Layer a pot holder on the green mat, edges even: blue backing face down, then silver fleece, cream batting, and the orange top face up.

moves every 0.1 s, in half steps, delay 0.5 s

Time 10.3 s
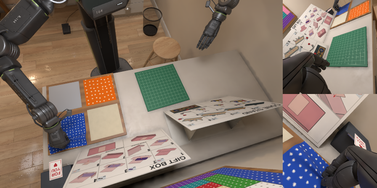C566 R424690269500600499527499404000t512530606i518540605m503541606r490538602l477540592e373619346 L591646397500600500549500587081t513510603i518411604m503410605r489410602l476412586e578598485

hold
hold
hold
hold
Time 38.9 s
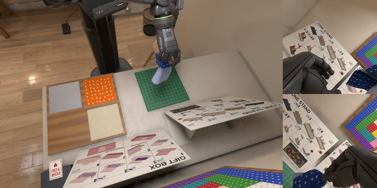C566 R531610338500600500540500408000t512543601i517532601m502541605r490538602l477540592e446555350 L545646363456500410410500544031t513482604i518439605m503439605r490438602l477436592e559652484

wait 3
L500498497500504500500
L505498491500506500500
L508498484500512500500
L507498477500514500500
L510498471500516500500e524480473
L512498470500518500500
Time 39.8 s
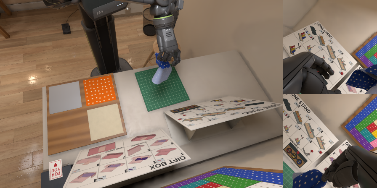C566 R531610338500600500540500408000t512543601i517532601m502541605r490538602l477540592e446555350 L545646362456500410410500544031t513482604i518439605m503439605r490438602l477436592e559652483

L513496469500520500500
L515496470500520500500
L513496469502520499500
L513496469502518499500
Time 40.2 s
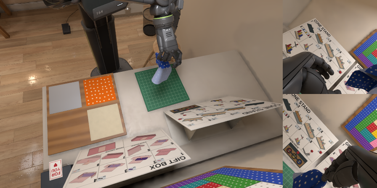C566 R531610338500600500540500408000t512543601i517532601m502541605r490538602l477540592e446555350 L546646360451500413413500549031t513482604i518439605m503439605r490438602l477436592e560651482

L513496472502518499500
L513498474500516500500
L511498478500516500500
L508498481500512500500
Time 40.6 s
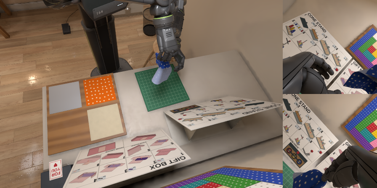C566 R531610338500600500540500408000t512543601i517532601m502541605r490538602l477540592e446555350 L548646355442499419419500558031t513482604i518439605m503439605r490438602l477436592e564648477

hold
L501498494500504500500
hold
hold
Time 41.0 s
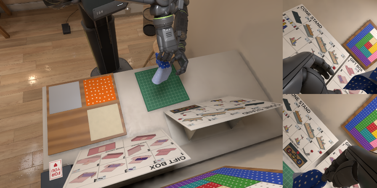C566 R531610338500600500540500408000t512543601i517532601m502541605r490538602l477540592e446555350 L550646350434500425425500566031t513482604i518439605m503439605r490438602l477436592e566645473

L497498500
hold
hold
L493498495
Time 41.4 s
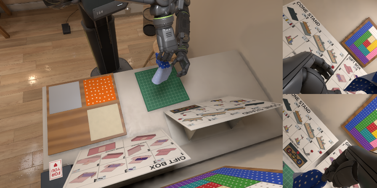C566 R531610338500600500540500408000t512543601i517532601m502541605r490538602l477540592e446555350 L551646348431500428428499569031t513482604i518439605m503439605r490438602l477436592e567644470

L490498490
L483496485
L479496481
L477496477
L476494476
L473494476
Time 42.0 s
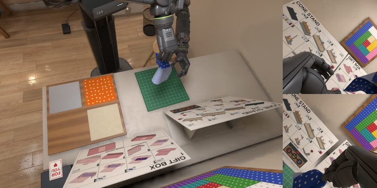C566 R531610338500600500540500408000t512543601i517532601m502541605r490538602l477540592e446555350 L551646348431499428428499569031t513482604i518439605m503439605r490438602l477436592e567644469

L472492474e507488467
L472494474
L474494474
L476496476
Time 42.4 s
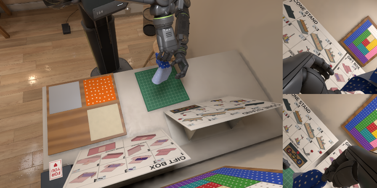C566 R531610338500600500540500408000t512543601i517532601m502541605r490538602l477540592e446555350 L548645345431499428428500569031t513482604i518439605m503439605r490438602l477436592e567645466

L477494477
L479494481
L482494484
L487496490
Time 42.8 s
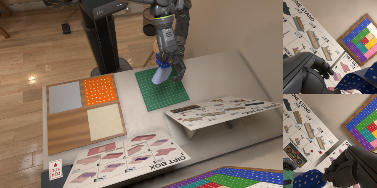C566 R531610338500600500540500408000t512543601i517532601m502541605r490538602l477540592e446555350 L544644340431499428428499569031t513482604i518439605m503439605r490438602l477436592e568644462

hold
hold
hold
hold
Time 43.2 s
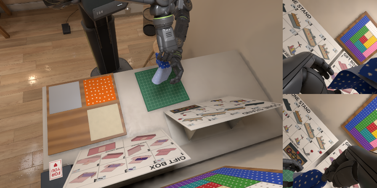C566 R531610338500600500540500408000t512543601i517532601m502541605r490538602l477540592e446555350 L541644337431499428428499569031t513482604i518439605m503439605r490438602l477436592e568643457

Lt500496500i500504500m500505500r500505500l500505500
hold
Li500504500m500505500r500505500l500505500
Lt500497500i500504500m500505500r500505500l500505500
Lt500497500i500504500m500505500r500505500l500505500
Li500504500m500505500r500505500l500505500
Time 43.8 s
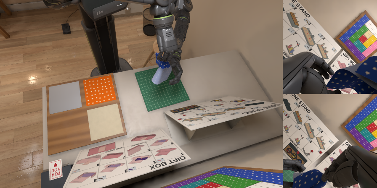C566 R531610338500600500540500408000t512543601i517532601m502541605r490538602l477540592e446555350 L540644336431500428428499569031t513482604i518439605m503439605r490438602l477436592e568642456

Lt500497500i500504500m500505500r500505500l500505500
Lt500497500i500504500m500505500r500505500l500505500
Lt500497500i500505500m500505500r500505500l500505500
Lt500496500i500505500m500505500r500506500l500505500
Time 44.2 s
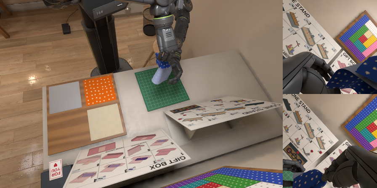C566 R531610338500600500540500408000t512543601i517532601m502541605r490538602l477540592e446555350 L540644336431500428428499569022t513478604i518444605m503445605r490444602l477443592e568642456

Lt500496500i500505500m500505500r500506500l500505500
Lt500496500i500505500m500504500l501504500
Lt500496500i500505500
Lt500496501
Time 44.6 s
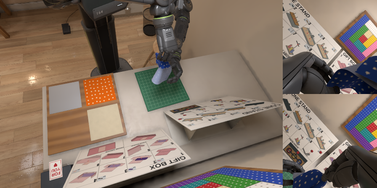C566 R531610338500600500540500408000t512543601i517532601m502541605r490538602l477540592e446555350 L540644336431500428428499569013t513475604i518449605m503451605r490451602l476449592e568642456

Lt500496501i500506499m500505500r500504500l500504500
Lt500495500
Lt500492499
Lm500502499
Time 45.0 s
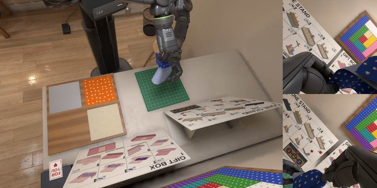C566 R531610338500600500540500408000t512543601i517532601m502541605r490538602l477540592e446555350 L540644336431500428428499569002t513471604i518454605m503457606r490458603l476455592e568642456

Lt502476490i498510495m501506496l500501500
Lt506461478i497519490m502511493
Lt509453465i497526484m502515490
hold
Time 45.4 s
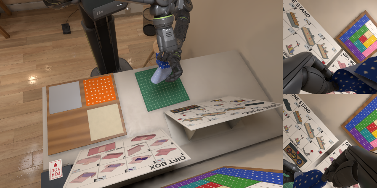C566 R531610338500600500540500408000t512543601i517532601m502541605r490538602l477540592e446555350 L540644336431500428428499569000t513469606i518459605m503460606r489461603l477459592e568642456

Lt509456467
hold
hold
hold
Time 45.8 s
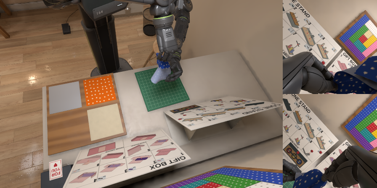C566 R531610338500600500540500408000t512543601i517532601m502542605r490538602l477540592e446555350 L540644336431500428428499569000t511467605i516460605m504461606r490462602l477460592e568642456

hold
hold
hold
hold
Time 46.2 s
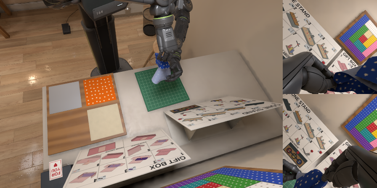C566 R531610338500600500540500408000t512543601i517532601m502542605r490538602l477540592e446555350 L540644336431500428428499569000t512463604i518459605m503462606r490462602l477460592e568642456

hold
hold
hold
hold
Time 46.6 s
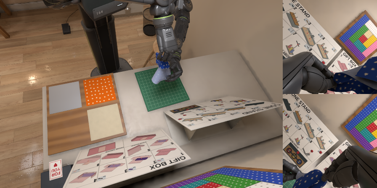C566 R531610338500600500540500408000t512543601i517532601m502542605r490538602l477540592e446555350 L540644336431500428428499569000t512463604i518459605m503462606r490462602l477460592e568642456

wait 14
Ri497483489
hold
hold
Ri497483488
hold
hold
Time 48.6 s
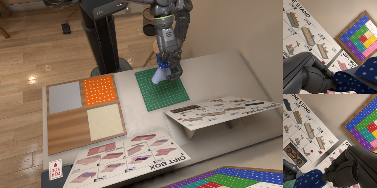C566 R531610338500600500540500408000t512544601i517532601m502542605r490538602l477540592e446555350 L540644336431500428428499569000t512463604i518459605m503462606r490462602l477460592e568642456

R494500499500500497500 L501496504502502496500e510482497
R493500498502500496500e494494502 L505492506503506495500
R492500496502502493500 L509488508505508493500
R489500496502502493500 L512486508507510492500
R489502496503502490500 L513484510505512491500t508458468
R488504494503502490500 L514484512507512489500
R488506494504502489500 L514484512507514489500
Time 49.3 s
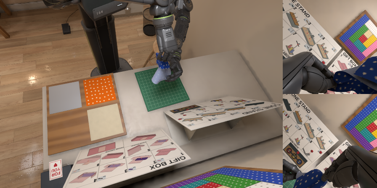C566 R531610338501600500540500408000t512544601i517532602m502542605r490538602l477540592e445555350 L540644336430500428428500570000t512463604i518459605m503462606r490462602l477460592e568642456

R488506494504504489500 L516482513510514490500
R488506494504504489500 L516480513510516490500
R486506496506504488500 L516478513510516490500
R488506497506502488500 L517478515508516488500e514460504
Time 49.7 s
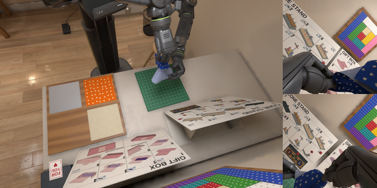C566 R530610337505600501539499408000t512544601i517532602m502542605r490538602l477540592e443554350 L542642337427505432432501573000t512463604i518459605m503461606r490462602l477460592e572636456

R489508496504502486500 L517480515510516487500
R489510496504502486500 L517480515512516486500
R489512496504504486500 L515478516510518484500
R489512496506504485500 L514476514512518483500
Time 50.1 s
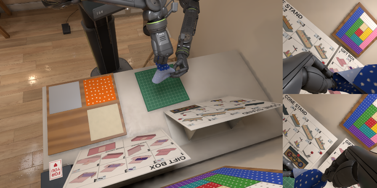C566 R529611336511599503538499407000t512544601i517532602m502542605r490538602l477540592e440554348 L545639339422512438438500578000t512462604i518459605m503461606r490462602l477460592e575628457

R490514497506504485500 L514474514512516483500
R492514499506504485500 L514472512512516480500
R493514501504502486500 L512472511511516478500
R493514501506504485500 L510472510511514476500
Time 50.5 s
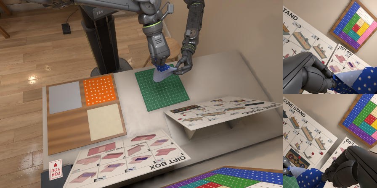C566 R528613336518598506537499407000t512544601i517532601m502542605r490538602l477540592e437555346 L547637342418521446445500584000t512462604i518459605m503461606r490462602l477460592e577622458

R494516502506504485500 L509472511513514474500
R494518502506504485500e490510490 L507472512513512472500
R495518504504504486500 L506472513512512470500e502458493
R495520504504502486500 L504470512511512468500
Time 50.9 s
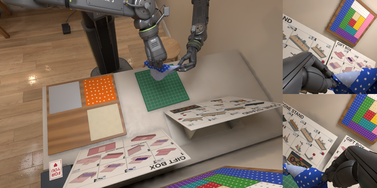C566 R527615335526596508534499406000t512544601i517532601m502542605r490538602l477540592e433557344 L550633344416531455453500588000t512462604i518458605m503461606r490462602l477460592e579615458

R495522507504502486500 L503470510511510468500
R495524507506502485500 L502470509512510467500
R496524508506504485500 L500472510512510467500
R496524508504504486500 L497472510512510467500t508461469
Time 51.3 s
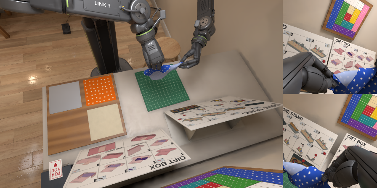C566 R526618335533594510532499405000t512544601i517532601m502542605r490538602l477540592e431559342 L552630346419545464459500591000t512462604i518458605m503461606r490462602l477460592e580607457

R496524511504504486500 L497472510511508468500
R496526511506502488500e500516487 L497474510509508470500
R497524512506502488500 L496476511509508470500t508462470
R497524512504502489500 L495478509509508473500
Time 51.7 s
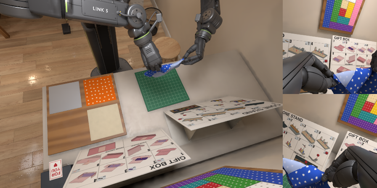C566 R526621336540591512531499405000t512544601i517532601m502542605r490538602l477540592e429561341 L553626347426561471465501594000t512460603i519458606m503461606r490462602l477460592e580600457

R499522511504502489500 L495480507509508473500m502513491
R499520511503502490500 L495480507508506475500
R500518510503502490500 L497480505507506477500
R500518510504502492500 L495482507507506479500
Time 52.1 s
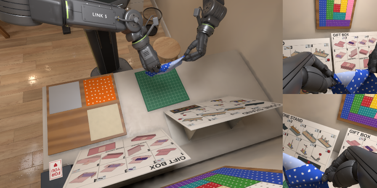C566 R527625338547587514529499404000t512544601i517532601m502542605r490538602l477540592e428564339 L553622349436574478469501595000t512459603i519457606m503462606r490462602l477460592e579594456

R500516510504502492500 L495484507506506482500
L495488504
R498506504
hold
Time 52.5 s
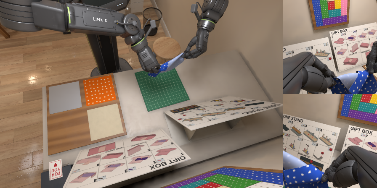C566 R527628339552584515528500404000t512544601i517532601m502542605r490538602l477540592e428567337 L553620350446583484473501596000t512459603i519456606m503462605r490462602l477460592e579589454

hold
L497498502
hold
hold
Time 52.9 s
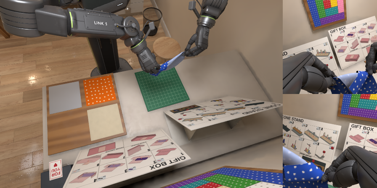C566 R527631340555582516527500404000t512544601i517532601m502542605r490538602l477540592e429570336 L553618351454588488476500597000t512459603i519456606m503461605r490462602l477460592e578585453

hold
hold
hold
hold
Rt507532475
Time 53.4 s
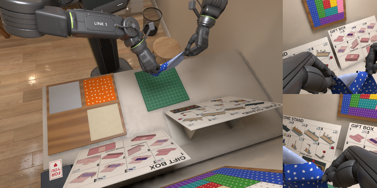C566 R527631340555582516527500404000t512544601i517532601m502542605r490538602l477540592e428570335 L553618351454588489476500597000t512459603i519456606m503461605r490462602l477460592e578585453

Rt505524483i498490494m502491495r499504501l499504501
Rt502501498i501508502m501505499r499513502l498513501
Rt501478503i502524504m501517500r500519501l500521500
Rt500472504i502528505r501518500
Rt501466505i501525505m501519501r501511499
Rt503464506i501524506m501514500r500506499l501505499
Rt501489501i499508500m500504500
Rt500502500m499499500
Rt499506500m499497501
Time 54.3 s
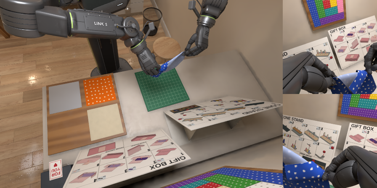C566 R527631340555582516527500404000t512544598i517535599m503548603r489553603l476556593e428570335 L553618351454588489476500597000t512459603i519456606m503461605r490462602l477460592e578585453

hold
hold
hold
hold
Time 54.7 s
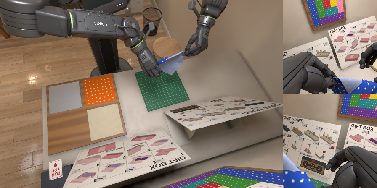C566 R527631340555582516527500404037t513512604i518560605m504564605r489561602l477563592e428570335 L553618351454588489476500597000t512459603i519456606m503461605r490462602l477460592e578585453

hold
R492498499500500497500
R485500497501500494500
R477500493501498492500
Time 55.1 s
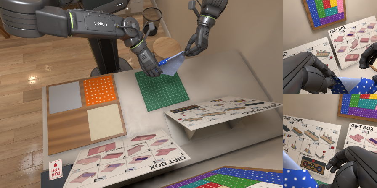C566 R527631340555582516527500404032t513517604i518561605m503562606r489562602l477563591e428570335 L553618351454588489476500597000t512459603i519456606m503461605r490462602l477460592e578585453

R471502490503496490500
R466502489503496488500e453518489
R464502490504496486500
R461500490506496482500
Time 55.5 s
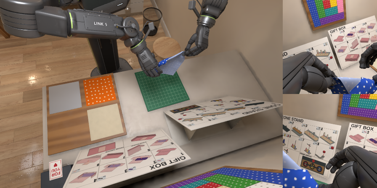C566 R527631340556581516527500404032t513517604i518561605m503562606r489562602l477563591e428570335 L553618351454588489476500597000t512459603i519456606m503461605r490462602l477460592e578585453

R460502491507496479500
R460506491508498475500
R458512492509498473500t497500500e423578487
R458522492511500468500
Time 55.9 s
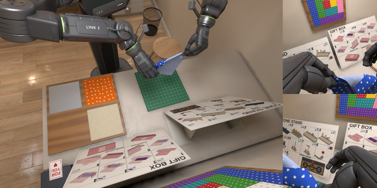C566 R523631339560578518529500404031t513517604i517561605m503562606r489562602l477563591e422573334 L553618351454588489476500597000t512459603i519455606m503461605r490462602l477460592e578585453

R459534494511500466500t495499500
R462542497511500466500t493499500e429616501
R465546497511500466500t489499500 Le499494498
R466548499509500470500t486499500e439608513
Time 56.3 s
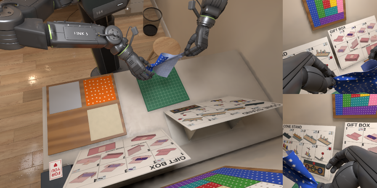C566 R518631337568570521530500405031t516518604i517561605m503562606r489562602l477563591e413578332 L553618351454588489476500597000t512459603i519455606m503461605r490462602l477460592e578585453

R466546499507500474500t483498499e444596519
R472538500t480498499 L508492504
R483518501501498489500t494499499
R494508502t504500500
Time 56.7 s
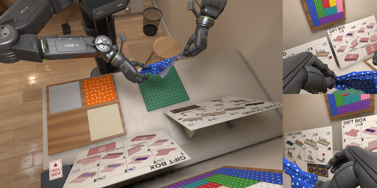C566 R513636337579555525530500405030t522519604i517561605m503562606r489562602l477563591e401592330 L552618351454588489476500597000t512458603i519455606m503461605r490462602l477460592e578585453

Rt507500501
hold
hold
Lt507465471
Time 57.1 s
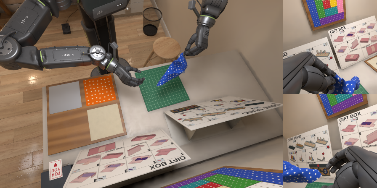C566 R508642336586544527530500405032t506517604i517561605m503562606r489562602l477563591e393608333 L553617351454588489476500597000t513457602i520454607m504463604r490462602l477460592e577584453

hold
hold
R502498503
hold
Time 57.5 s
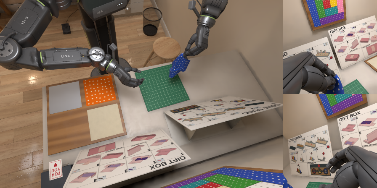C566 R508643336586542527530500405032t512517605i517561605m503562606r489562602l477563591e391610333 L553618351454588489476500597000t513457602i520454607m504463604r490462602l477460592e578584453

hold
hold
hold
hold
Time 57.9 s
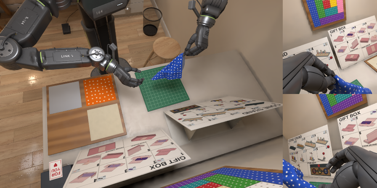C566 R508643336586542528530500405032t512517605i517561605m503562606r489562602l477563591e391610333 L553618351454588489476500597000t513457602i520454607m504463604r490462602l477460592e578584453

hold
hold
hold
hold
